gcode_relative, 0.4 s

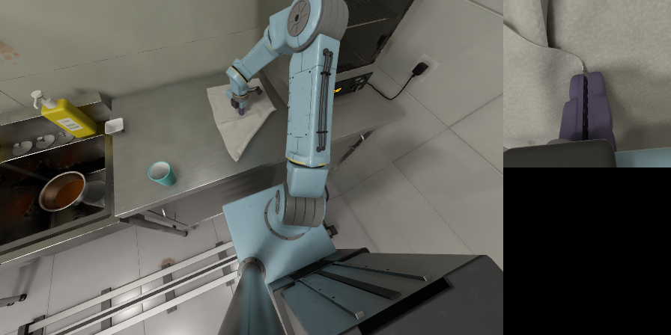R 564 -1 15, 4 2 -100, 93 37 4, 1. Camera -2 162 608, 42 -16 -90, -36 -93 0

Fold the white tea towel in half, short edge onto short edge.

G91 G1 X-23.5 Y-2.6 Z26.0 A-0.5 B0.9 C0.8 S0.0
